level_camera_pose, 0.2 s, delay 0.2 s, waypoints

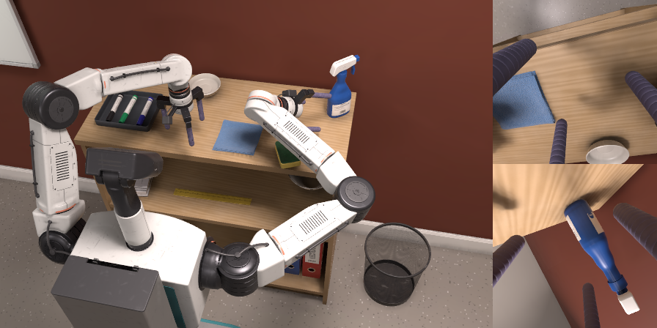R 155 1267 1329, 73 51 45, -61 19 77, 116. L -264 1266 1261, 0 100 0, -97 0 23, 116. Camera 1731, -4 75 66, 100 6 0
R539817582573551545439519577116 L434817565500600500403500523116

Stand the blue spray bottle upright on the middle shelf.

R539815583577543548445505584116 L434816565500600500403500523116
